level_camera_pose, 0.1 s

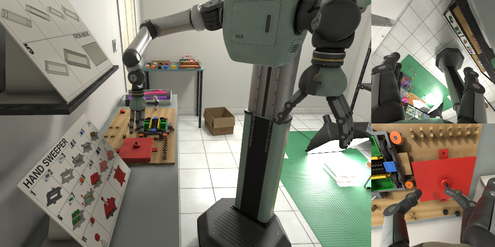R -214 484 1040, 1 100 -10, 4 -10 -99, 46, tips 0 -33 145, 23 103 129, 0 31 146, -23 102 129. L 296 242 515, 0 100 0, -72 0 69, 126, tips 0 76 145, 23 -74 147, 0 -74 147, -23 -74 147. Base. Camera 1400, 0 41 91, 100 0 0
R446621510501600490504490401046t500500500i500500500m500500500r500500500 L574560379500600500428500569126t500500500i500500500m500500500r500500500 B500500500

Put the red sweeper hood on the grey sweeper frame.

R444624500501600493504493400046 L574561379500600500428500569126
